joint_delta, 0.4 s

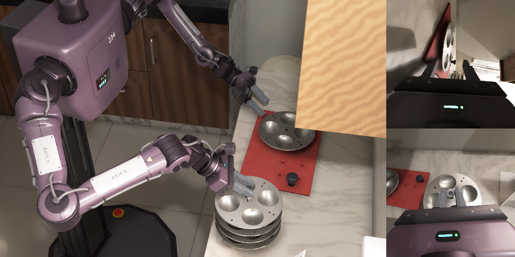R joints 56 48 -64 111 -47 -41 -80, 588 -92 174, 69 28 -67, 37 -93 0, 21. L joints -35 66 -11 97 18 26 -36, 470 362 53, 87 -45 -21, 19 -10 98, 61. Torso joints 780. Base. Camera 931 -1078 1387, -33 65 -69, 91 41 -4

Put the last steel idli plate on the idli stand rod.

R499502499500500502499490 L528492487496484492493500 B500500500
